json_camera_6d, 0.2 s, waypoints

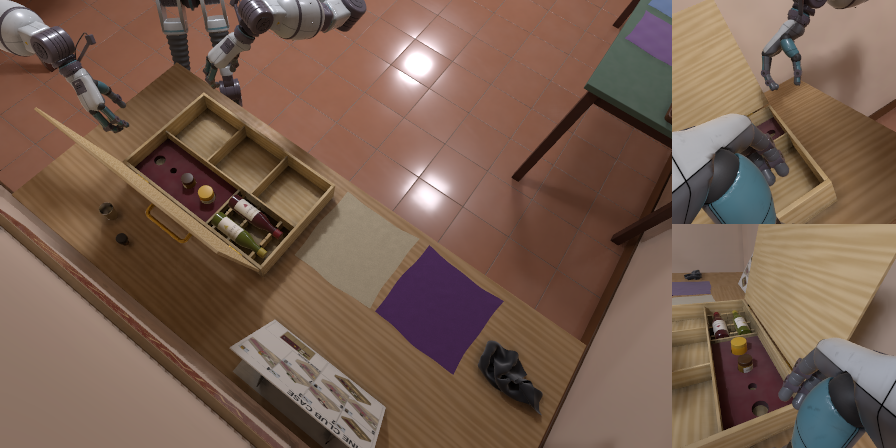R -688 -353 1401, 35 27 90, 21 91 -36, 59, tips 21 18 153, 30 98 155, 6 98 155. L -381 -507 1474, -20 28 94, 71 -62 34, 59, tips 21 -18 153, 30 -98 154, 5 -98 155. Base. Camera 2197, 8 -40 -91
{"right": {"position": [-0.688, -0.353, 1.401], "rotation": [0.914, -0.313, -0.257, 0.210, 0.909, -0.359], "gripper": 0.059, "thumb": [0.021, 0.018, 0.153], "index": [0.030, 0.098, 0.155], "middle": [0.006, 0.098, 0.155]}, "left": {"position": [-0.381, -0.507, 1.474], "rotation": [-0.675, -0.734, 0.068, 0.709, -0.620, 0.336], "gripper": 0.059, "thumb": [0.021, -0.018, 0.153], "index": [0.030, -0.098, 0.154], "middle": [0.005, -0.098, 0.155]}, "base": [0.000, 0.000, 0.000]}

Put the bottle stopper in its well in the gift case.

{"right": {"position": [-0.789, -0.316, 1.394], "rotation": [0.913, -0.226, -0.340, 0.120, 0.945, -0.305], "gripper": 0.056, "thumb": [0.021, 0.020, 0.153], "index": [0.030, 0.096, 0.155], "middle": [0.006, 0.096, 0.155]}, "left": {"position": [-0.381, -0.506, 1.475], "rotation": [-0.673, -0.737, 0.057, 0.711, -0.624, 0.326], "gripper": 0.059, "thumb": [0.021, -0.019, 0.153], "index": [0.030, -0.098, 0.154], "middle": [0.005, -0.097, 0.155]}, "base": [0.000, 0.000, 0.000]}
